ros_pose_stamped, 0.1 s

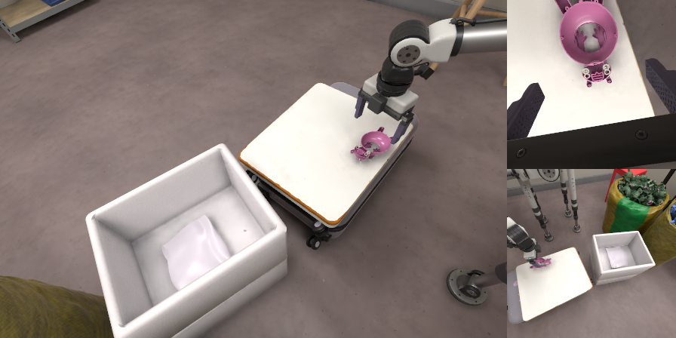R 541 -234 360, 0 0 -100, -98 21 0, 108. Camera 405 296 897, 45 -35 -82, -73 -68 -11
pose: {position: {x: 0.5412, y: -0.2336, z: 0.3595}, orientation: {x: 0.627, y: -0.779, z: 0.000, w: 0.001}}
gripper: {position: 0.1081}

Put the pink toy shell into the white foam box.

pose: {position: {x: 0.5388, y: -0.2429, z: 0.3569}, orientation: {x: 0.619, y: -0.785, z: 0.001, w: 0.002}}
